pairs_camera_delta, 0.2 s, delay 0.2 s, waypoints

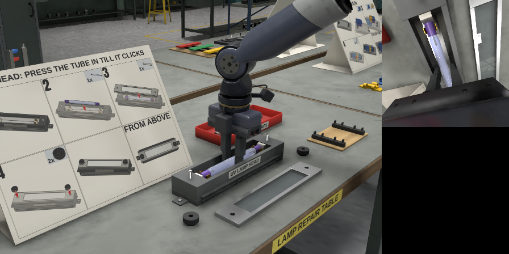R 92 73 971, 0 93 37, 71 26 -65, 25. Base. Camera 1316, 0 -93 -37

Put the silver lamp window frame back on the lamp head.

position x=+0 y=-23 z=-9 rotation rx=+0.0 ry=+0.1 rz=-0.2 | base forward=+0 left=+0 turn_left=+0.0
